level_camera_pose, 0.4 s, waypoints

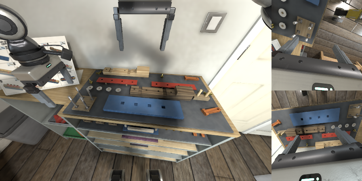R 19 96 282, 0 100 0, -100 0 0, 110. L -279 243 239, 0 100 0, 0 0 -100, 110. Base. Head 0 45. Camera 421, 0 71 71, 100 0 0
R505524320500600500400500500110 L430561310500600500500500400110 B500500500 E500500

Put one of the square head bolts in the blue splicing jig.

R504524320500600500400500500110 L430560309500600500500500400110 B511500475
